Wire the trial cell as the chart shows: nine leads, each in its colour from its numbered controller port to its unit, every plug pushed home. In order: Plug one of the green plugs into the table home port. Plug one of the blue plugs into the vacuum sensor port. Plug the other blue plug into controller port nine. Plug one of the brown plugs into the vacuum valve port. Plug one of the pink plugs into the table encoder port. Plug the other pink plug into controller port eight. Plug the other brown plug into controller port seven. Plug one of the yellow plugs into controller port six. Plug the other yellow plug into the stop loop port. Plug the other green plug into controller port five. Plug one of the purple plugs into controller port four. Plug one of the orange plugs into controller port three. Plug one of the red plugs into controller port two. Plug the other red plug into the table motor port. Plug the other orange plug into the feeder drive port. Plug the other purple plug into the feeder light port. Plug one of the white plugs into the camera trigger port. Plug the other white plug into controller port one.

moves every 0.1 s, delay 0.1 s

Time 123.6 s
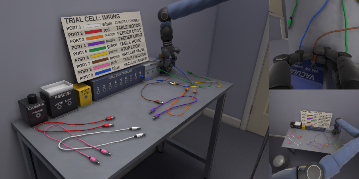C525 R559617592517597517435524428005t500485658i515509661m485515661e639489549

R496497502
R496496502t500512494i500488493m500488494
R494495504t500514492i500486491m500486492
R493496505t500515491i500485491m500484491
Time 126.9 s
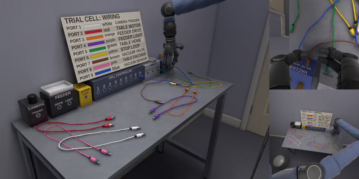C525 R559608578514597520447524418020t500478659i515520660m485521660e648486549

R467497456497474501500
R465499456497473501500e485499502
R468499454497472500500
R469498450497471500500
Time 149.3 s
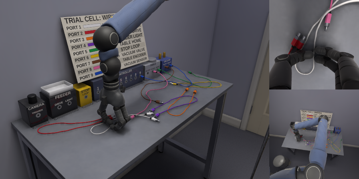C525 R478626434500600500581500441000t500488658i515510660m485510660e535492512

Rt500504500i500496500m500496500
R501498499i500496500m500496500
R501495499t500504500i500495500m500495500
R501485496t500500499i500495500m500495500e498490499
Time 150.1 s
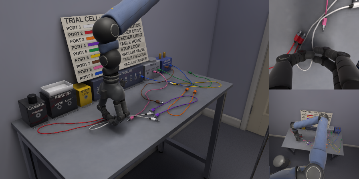C525 R479616430499600500583500444000t500491659i515506661m485506660e533484510

R500484468501493499500t500507496
R501490464500492499500
R501496462500491500500e480499478
R501503462500491500500e478503474
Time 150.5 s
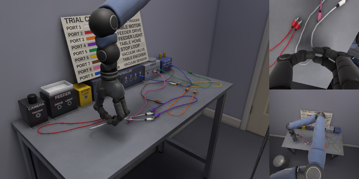C525 R479611416500600500589500454000t500492659i515506661m485506660e524482501

R501508462500492500500e480508475
R501513464500492500500
R501516467500493500500
R502519472500494500500
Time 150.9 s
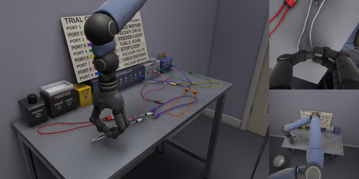C525 R479615400500600500594500465000t500492659i515506661m485505660e515487489

R501519478500495500500
R501518484500496500500
R501514489
R501507494
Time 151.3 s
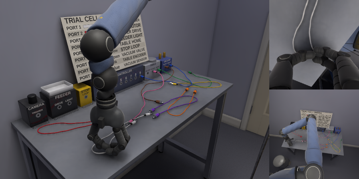C525 R479624391501600501596500472000t500492659i515506661m485505660e512493482

R501502498
hold
hold
hold
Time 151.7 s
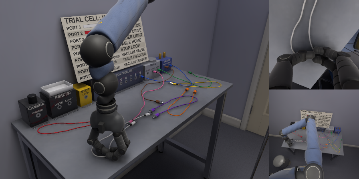C525 R480625391500600500596500472000t500492659i515506661m485505660e512494482

hold
hold
R500500499
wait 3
R500497498500503500500
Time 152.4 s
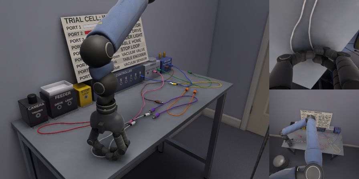C525 R479626391500600500596500472000t500492659i515506661m485505660e512494482

R499496497500507500500
R498494495500511501500
R497492493500516501500e499500499
R497494492500520500500
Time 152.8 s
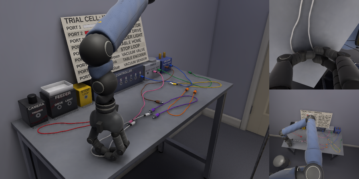C525 R479624389500600500591500459000t500492659i515506661m485505660e512494482

R497498492500521500500
R497503492500520500500
R496505492500518500500
R498506494500513500500
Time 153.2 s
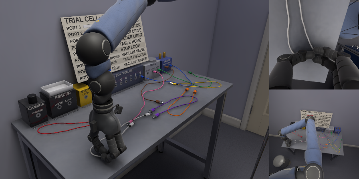C525 R477624386500600500574500433000t500492659i515506661m485505660e511498480

R500504496500508500500
R500501498500504501500
hold
R501499499500500500500
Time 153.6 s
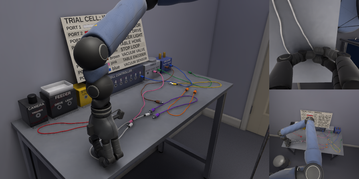C525 R476626385500600500567500425000t500492659i515506661m485505660e511500479

hold
hold
R500497495500498500500
R499495492501496500500
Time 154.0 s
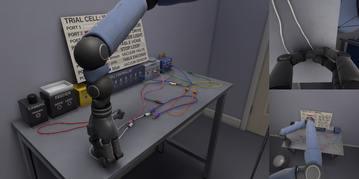C525 R476626385500600500568500426000t500492659i515506661m485505660e511500479

R498493487501493500500
R496493482500490500500
R495495478500488500500e489494481
R496498477500487500500
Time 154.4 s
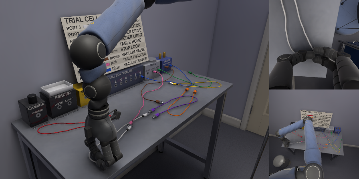C525 R475623378500600500577500437000t500492659i515506661m485505660e507498472

R496502479500487500500
R497505481500488500500
R498505486500492500500
R499504490500495500500
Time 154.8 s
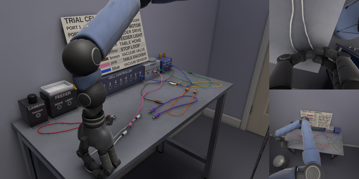C525 R473625370500600500587500450000t500492659i515506661m485505660e503498465

hold
hold
hold
hold
R500498498t500502497i500499498m500500498
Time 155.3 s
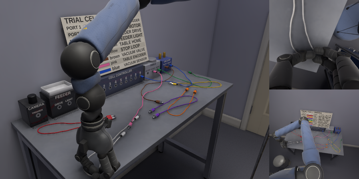C525 R473626369500600500588500452000t500492659i515506660m485505660e503498464

Rt500494499i500507499m500508500
R500498499t500489500i500512500m500513501
R500497500t500488501i500512501m500512501
R499495500
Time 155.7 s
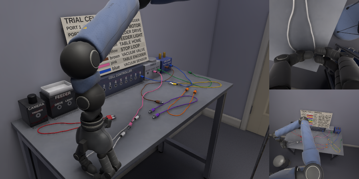C525 R473625369500600500588500452011t500482659i515516660m485516660e503498464

R498493500t500497500i500503500
R497492501
R499492501
R501491502
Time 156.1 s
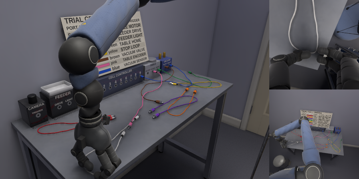C525 R472622370500600500588500452017t500479659i515519660m485519660e503496464

R503486506
R505481512
R508477523e508478522
R512475532e510461527
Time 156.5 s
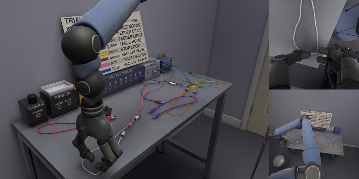C525 R474615376500600500588500452017t500479659i515519660m485519660e505490471

R514477541e516464534
R516482545500501499500e523478541
R517490548e526488543
R518496549e529494544
